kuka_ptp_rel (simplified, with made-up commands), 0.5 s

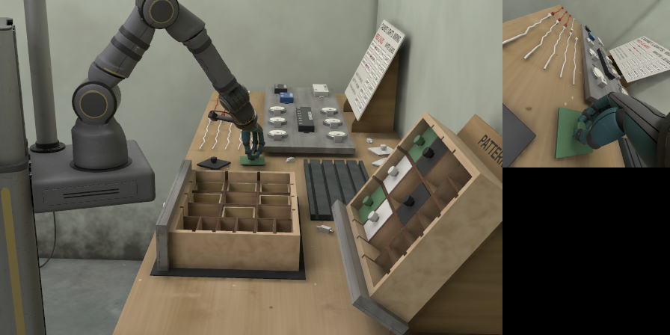R joints 15 27 19 120 80 15 -115, 486 98 27, 2 2 -100, 78 63 3, 10, tips 13 27 104, 18 51 105, 3 49 105. Torso joints 529. Base. Camera -85 -1601 593, 30 90 -32, 95 -31 1

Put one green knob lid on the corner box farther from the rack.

PTP_REL {A1 -1.91, A2 -2.89, A3 -2.08, A4 0.30, A5 -5.35, A6 1.62, A7 6.88}
GRIP(0.0)
